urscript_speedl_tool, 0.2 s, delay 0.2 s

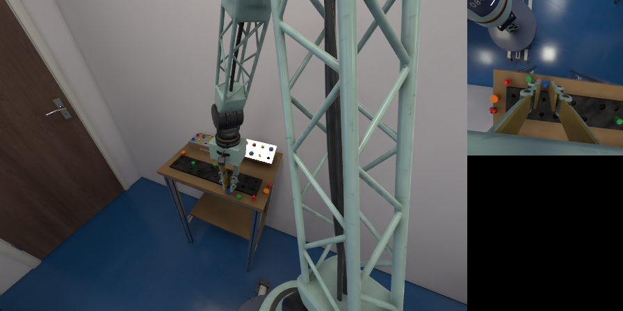R -21 581 505, 0 100 0, -91 0 41, 24. Base. Head -21 39. Camera 1523, 0 63 78, 100 0 0

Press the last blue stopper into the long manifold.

speedl(in_tool([0.000, 0.000, 0.036, -0.02, -0.04, 0.00]), a=5)
rq_move(221)
set_base([0.000, 0.000, 0.00])
set_head([0.00, 0.00])
